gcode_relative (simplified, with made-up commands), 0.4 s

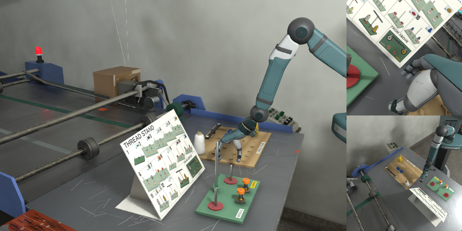R 520 -215 68, 3 4 -100, 86 -52 0, 63, tips 15 8 125, 24 86 126, 6 87 125. Base. Camera 1010 1162 757, -17 -93 -32, -98 18 -2

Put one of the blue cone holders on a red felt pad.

G91 G1 X-27.9 Y-92.9 Z6.6 A-0.7 B0.6 C-8.9 S62.9
